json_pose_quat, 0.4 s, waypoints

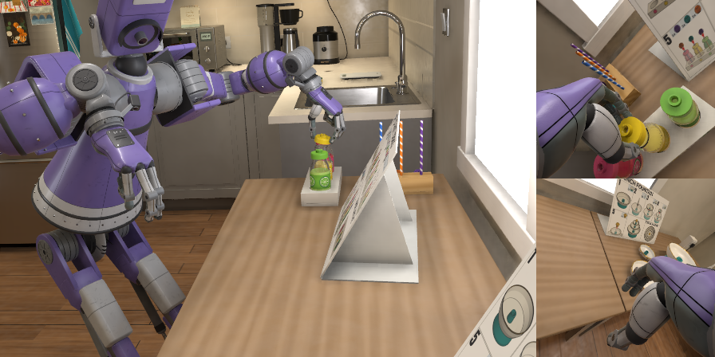R 405 -289 227, -1 0 -100, 97 -24 -1, 67, tips 15 6 125, 24 88 126, 7 88 125, -10 40 66. L 285 508 167, -23 3 -97, -92 -33 21, 37, tips 15 -19 124, 23 -72 125, 5 -71 125, -11 -43 56. Base. Camera 1164 -934 548, -58 77 -28, 81 59 -6
{"right": {"position": [0.405, -0.289, 0.227], "rotation": [0.004, -0.786, -0.618, 0.002], "gripper": 0.067, "thumb": [0.015, 0.006, 0.125], "index": [0.024, 0.088, 0.126], "middle": [0.007, 0.088, 0.125], "ring": [-0.010, 0.040, 0.066]}, "left": {"position": [0.285, 0.508, 0.167], "rotation": [0.055, 0.808, -0.577, -0.104], "gripper": 0.037, "thumb": [0.015, -0.019, 0.124], "index": [0.023, -0.072, 0.125], "middle": [0.005, -0.071, 0.125], "ring": [-0.011, -0.043, 0.056]}, "base": [0.000, 0.000, 0.000]}

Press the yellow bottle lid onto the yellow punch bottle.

{"left": {"position": [0.286, 0.508, 0.163], "rotation": [0.062, 0.808, -0.579, -0.090], "gripper": 0.023, "thumb": [0.020, -0.057, 0.110], "index": [0.021, -0.050, 0.119], "middle": [0.005, -0.053, 0.118]}}
